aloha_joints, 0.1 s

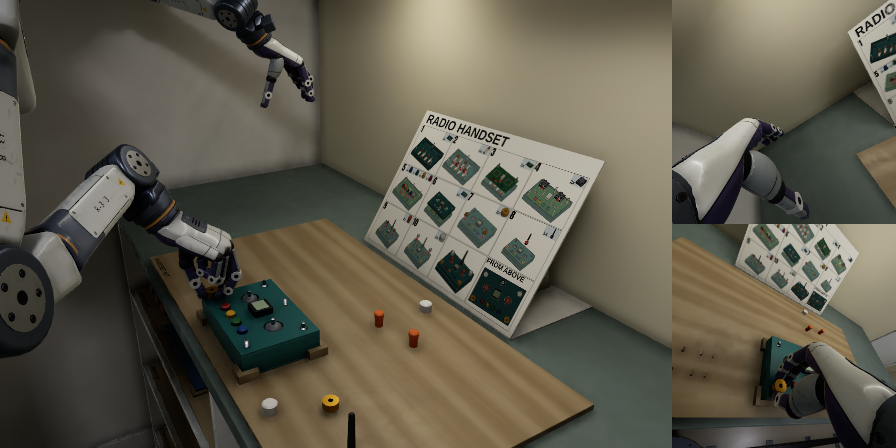R joints -16 35 -42 132 -23 -88 79, 304 -189 68, 0 1 -100, 89 -45 0, 13, tips 15 32 124, 23 62 125, 6 60 125, -10 43 56, -22 41 51. L joints 94 37 -107 90 -122 56 -113, 664 167 269, 0 0 -100, -100 1 0, 96, tips 15 12 123, 21 -106 124, 4 -106 125, -13 -106 122, -28 -104 102. Torso joints 891. Base. Camera 21 -934 509, 53 75 -39, 82 -58 0
[1.634, 0.647, -1.865, 1.568, -2.129, 0.971, -1.980, 1.00, 0.015, 0.012, 0.123, 0.021, -0.106, 0.124, 0.004, -0.106, 0.125, -0.013, -0.106, 0.122, -0.028, -0.104, 0.102, -0.275, 0.612, -0.737, 2.298, -0.401, -1.535, 1.377, 0.14, 0.015, 0.032, 0.124, 0.023, 0.062, 0.125, 0.006, 0.060, 0.125, -0.010, 0.043, 0.056, -0.022, 0.041, 0.051, 0.891, 0.000, 0.000, 0.000]

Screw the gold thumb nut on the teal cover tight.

[1.634, 0.645, -1.865, 1.567, -2.129, 0.972, -1.979, 1.00, 0.015, 0.012, 0.123, 0.021, -0.106, 0.124, 0.004, -0.106, 0.125, -0.013, -0.106, 0.122, -0.028, -0.104, 0.102, -0.273, 0.524, -0.727, 2.273, -0.465, -1.636, 1.421, 0.00, 0.017, 0.044, 0.121, 0.022, 0.056, 0.123, 0.006, 0.055, 0.124, -0.011, 0.043, 0.056, -0.021, 0.041, 0.051, 0.891, 0.000, 0.000, 0.000]
